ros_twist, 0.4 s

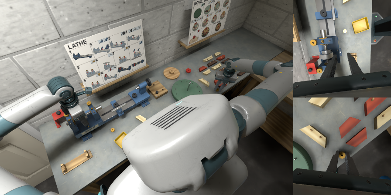R 329 -786 19, 0 1 -100, -77 -64 -1, 24. L 510 139 230, 1 0 -100, -100 -6 -1, 39. Base. Camera 49 83 926, 47 -34 -82, -57 -82 1

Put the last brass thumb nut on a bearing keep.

right_twist: {linear: {x: 0.000, y: 0.000, z: 0.000}, angular: {x: 0.00, y: 0.00, z: 0.00}}
right_gripper: {position: 0.000}
left_twist: {linear: {x: -0.022, y: -0.028, z: -0.007}, angular: {x: 0.00, y: 0.00, z: 0.33}}
left_gripper: {position: 0.039}
cmd_vel: {linear: {x: 0.000, y: 0.000}, angular: {z: 0.000}}
